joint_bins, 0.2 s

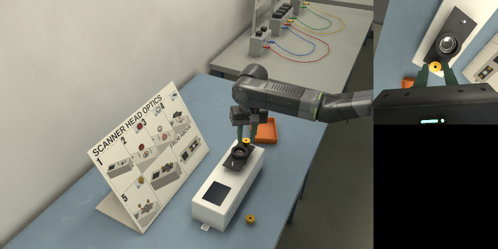R joints -9 41 51 0 88 -124, 667 32 944, 0 0 -100, 72 69 0, 32. Torso joints 291. Base. Camera 286 805 1666, 50 -61 -62, -79 -62 -3

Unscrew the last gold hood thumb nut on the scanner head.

128 128 127 128 129 218 74 128 128 128 128
